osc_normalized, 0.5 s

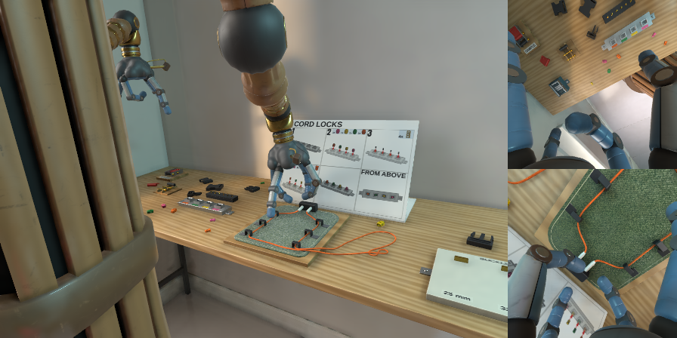R 552 -207 62, 0 -17 -99, 26 95 -16, 36, tips 0 -29 163, 140 0 161, 0 27 174, -71 0 179. L 578 341 344, 0 0 -100, 0 -100 0, 195, tips 0 110 179, 144 0 159, 0 -110 179, 26 0 114. Base. Camera -325 -431 419, 89 36 -27, 36 -93 -8

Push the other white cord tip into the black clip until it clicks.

[-0.043, 0.021, 0.093, 0.045, -0.012, -0.040, 0.53, 0.000, -0.023, 0.000, 0.000, 0.000, 0.000, 0.000, 0.033, 0.008, 0.000, 0.000, 0.000, 0.000, 0.000, 0.000, 0.000, 0.000, 0.000, -1.00, 0.000, 0.000, 0.000, 0.000, 0.000, 0.000, 0.000, 0.000, 0.000, 0.000, 0.000, 0.000, 0.000, 0.000, 0.000]
